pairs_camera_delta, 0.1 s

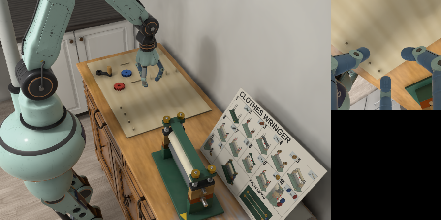R -69 -127 1475, 0 75 66, 70 47 -54, 52, tips 0 -34 147, 29 17 147, -29 17 146. Base. Camera 1061, 1 -74 -67

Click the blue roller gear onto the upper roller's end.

position x=-25 y=-22 z=+54 rotation rx=+0.5 ry=+1.5 rz=+2.0 grip=+3 thumb thumb_x=+0 thumb_y=-1 thumb_z=+0 index index_x=+2 index_y=+1 index_z=+0 middle middle_x=-1 middle_y=+2 middle_z=+0 | base forward=+0 left=+0 turn_left=+0.0
